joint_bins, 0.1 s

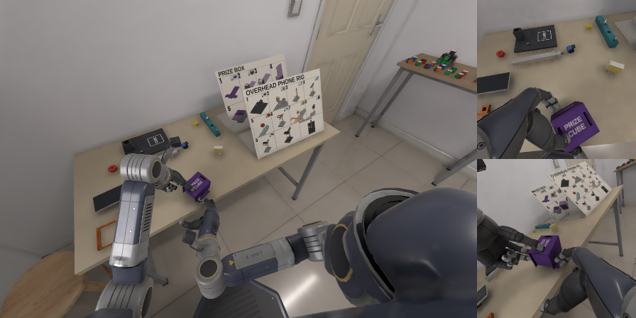R joints 35 21 -118 100 -51 -90 163, 408 23 24, 74 50 -45, 56 -83 0, 81, tips 15 -1 125, 24 95 125, 6 94 125, -10 40 66, -21 39 60. L joints -7 30 -16 96 8 -101 64, 490 20 67, -15 -50 -85, -83 -41 39, 52, tips 17 -11 124, 23 -78 125, 6 -78 125, -10 -40 66, -21 -39 60. Torso joints 505. Base. Camera 102 -28 604, 61 -24 -75, -36 -93 0

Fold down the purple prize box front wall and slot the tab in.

128 128 128 128 128 128 128 208 128 128 128 128 128 128 128 128 128 128 128 128 128 128 128 128 128 128 128 128 128 128 95 128 127 128 128 128 128 128 128 128 128 128 128 128 128 128 128 128 128 128
